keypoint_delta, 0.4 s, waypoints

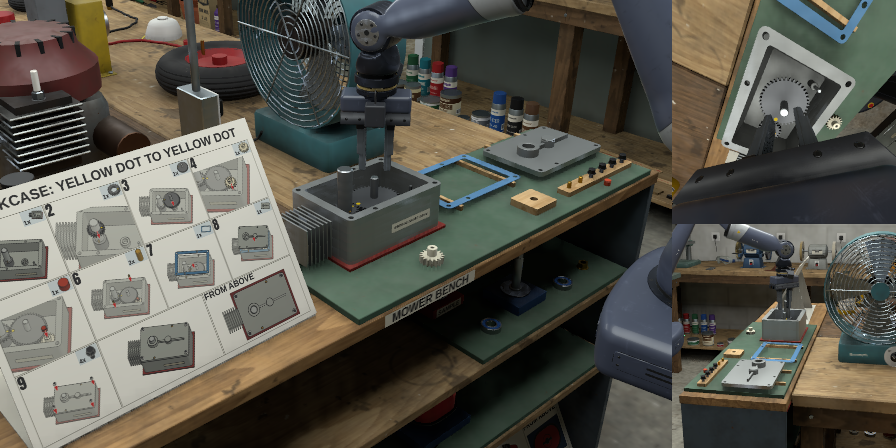R 63 516 1169, 0 100 0, 100 0 -9, 30. Base. Camera 653, 0 48 88, 100 0 0

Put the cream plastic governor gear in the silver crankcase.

R568515414504499520493500483 B500500500
